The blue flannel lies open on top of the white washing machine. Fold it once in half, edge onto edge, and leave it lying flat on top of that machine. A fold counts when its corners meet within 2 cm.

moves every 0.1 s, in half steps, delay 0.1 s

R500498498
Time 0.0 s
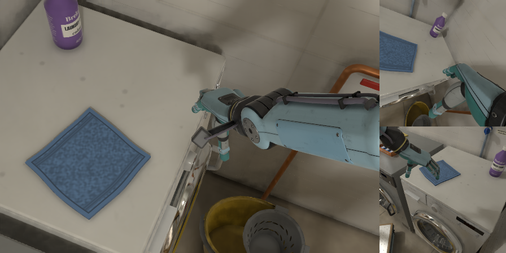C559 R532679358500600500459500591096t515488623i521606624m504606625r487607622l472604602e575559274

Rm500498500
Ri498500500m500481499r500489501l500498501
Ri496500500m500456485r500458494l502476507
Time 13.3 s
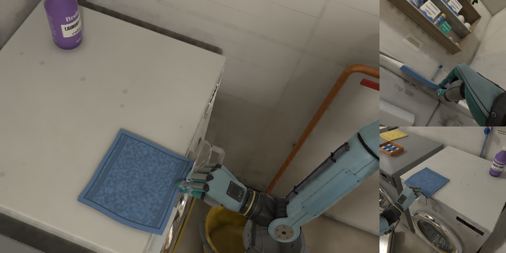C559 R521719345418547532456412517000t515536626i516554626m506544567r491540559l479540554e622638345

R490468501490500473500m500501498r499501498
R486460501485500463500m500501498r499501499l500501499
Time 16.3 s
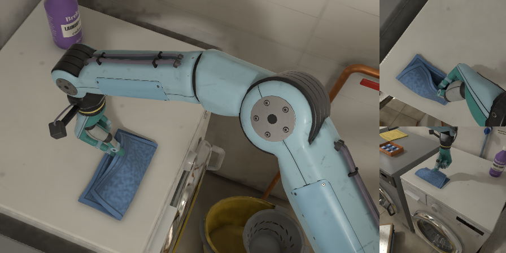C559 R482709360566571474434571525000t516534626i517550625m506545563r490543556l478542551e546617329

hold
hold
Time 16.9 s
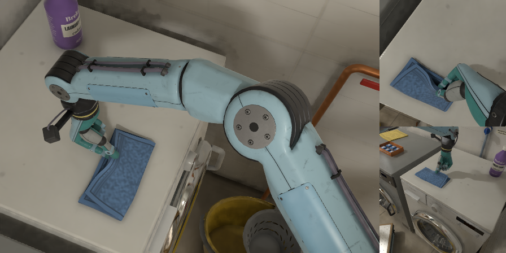C559 R480714361566570474434571525000t515534626i517551625m506545563r490543556l478542551e543621329

hold
R504498500
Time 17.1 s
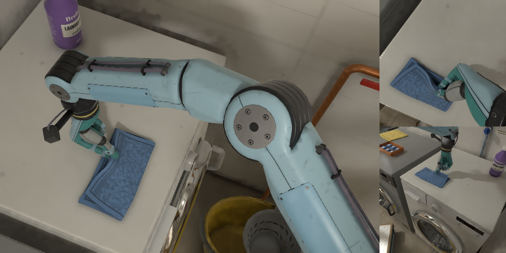C559 R480714361566570474434571525000t515534626i517551625m506545563r490543556l478542551e543621329

hold
hold
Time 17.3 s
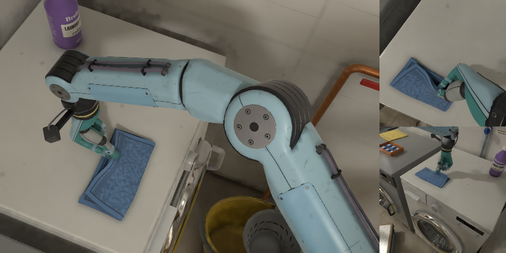C559 R480714361566570474434571525000t515534626i517551625m506545563r490543556l478542551e543621329

hold
hold
R498496498505498512500t501516495i502490497m500500501r500500501
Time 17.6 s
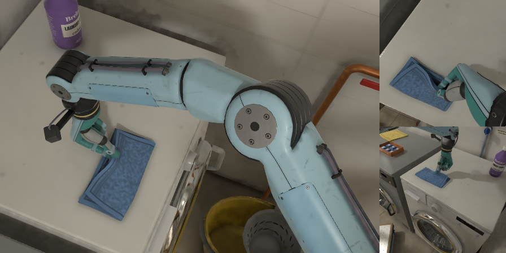C559 R480714361566570474434571525000t515534626i517551625m506545563r490543556l478542551e544621329

R496494496510498523500t500504497i500503500m500499505r500499502l501498502
R494492494512500533500t500491498i498520501m500499509r500498505l500499504
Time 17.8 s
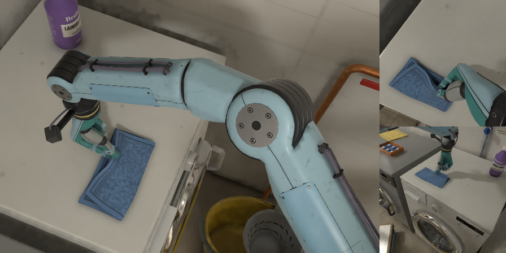C559 R480714361564573475432569526000t516533626i517550625m506545563r490543556l478542551e544621329

R490494495513500537500t499487498i497523500m500501507r500498508l500498505
R488496497513500537500t499486500i498521499m500500506
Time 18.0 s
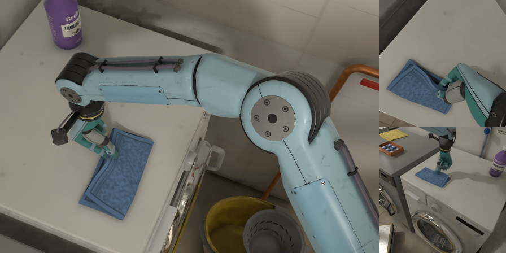C559 R479714361557579478426561528006t516531624i516560627m506544570r490541560l478540554e548616330

R486500497515500537500t499493500i499509499m500500502r500499505l500500502
R486504497515500537500t500498500m500500502r500500502l501500502
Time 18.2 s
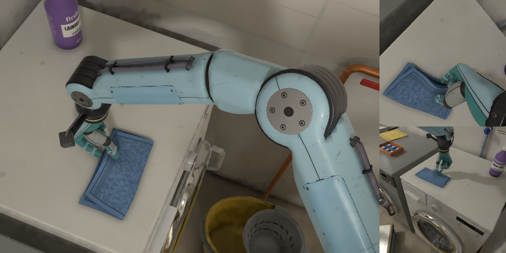C559 R477714361548586482420551530023t515521624i515573626m506544573r490541564l478539556e553612330

R484506497515500537500i500499500m500499501
R486508497513500537500l500500502
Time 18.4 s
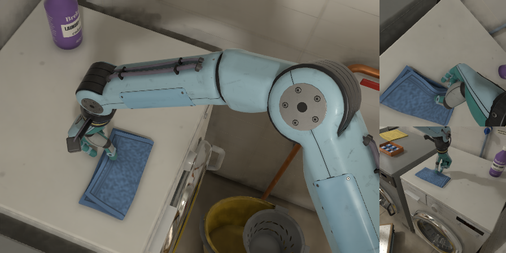C559 R476714361541590485416544532024t515520624i515574626m506544573r490540565l478540557e556609330

R486508497513500535500l500500502
R490508497513500535500
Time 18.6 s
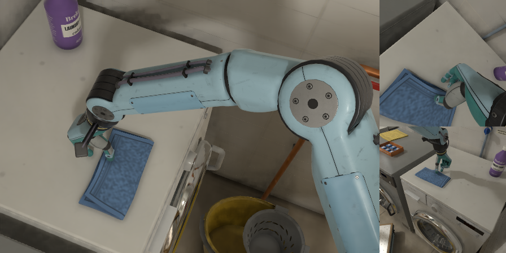C559 R474716361529595489411531534023t515520624i515573626m506543574r490541566l479539558e559607330

R492506497515500537500
R498502496515500537500
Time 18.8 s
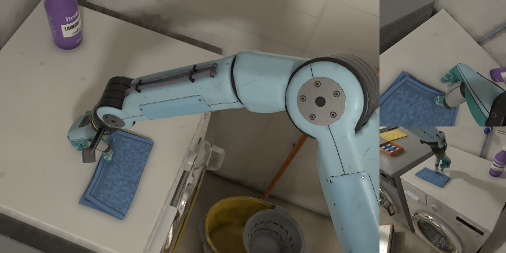C559 R472717361519598493408520535023t515520624i515573626m506543574r490541566l479539560e561606330

R502498496513500535500
R504494498510500525500
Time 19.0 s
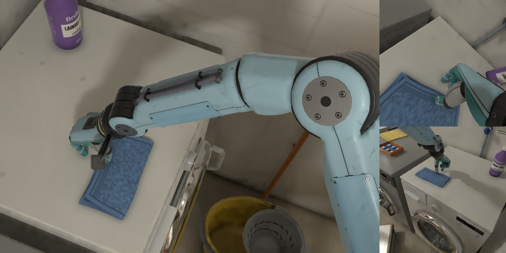C559 R472717361508600497407509535023t515520624i515573626m506543574r490541566l479539560e562603328

R502496498
hold
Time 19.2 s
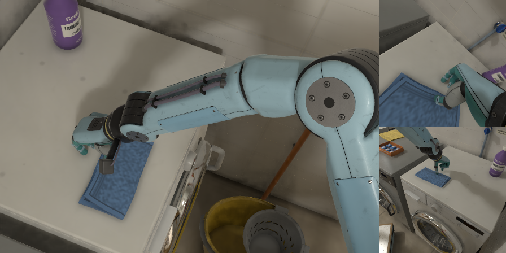C559 R472717361501600500406501535024t515520624i515573626m506543574r490541566l479539560e562600326

R500496498
R502478498
